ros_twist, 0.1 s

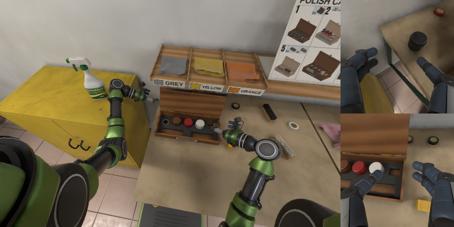R 502 -204 944, 81 14 -58, 17 -99 0, 58, tips 0 -38 145, 12 37 147, -12 37 147. L 710 221 879, 62 -48 -62, -62 -79 0, 75, tips 0 47 146, 12 -45 146, -12 -46 147. Base. Camera 106 11 1531, 59 9 -80, 14 -99 0

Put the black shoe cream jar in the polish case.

right_twist: {linear: {x: 0.000, y: 0.000, z: 0.000}, angular: {x: 0.00, y: 0.00, z: 0.00}}
right_gripper: {position: 0.058}
right_thumb: {thumb_x: 0.000, thumb_y: 0.000, thumb_z: 0.000}
right_index: {index_x: 0.000, index_y: 0.000, index_z: 0.000}
right_middle: {middle_x: 0.000, middle_y: 0.000, middle_z: 0.000}
left_twist: {linear: {x: 0.053, y: -0.119, z: -0.021}, angular: {x: 0.03, y: 0.06, z: -0.43}}
left_gripper: {position: 0.075}
left_thumb: {thumb_x: 0.000, thumb_y: 0.000, thumb_z: 0.000}
left_index: {index_x: 0.000, index_y: 0.000, index_z: 0.000}
left_middle: {middle_x: 0.000, middle_y: 0.000, middle_z: 0.000}
cmd_vel: {linear: {x: 0.000, y: 0.000}, angular: {z: 0.00}}
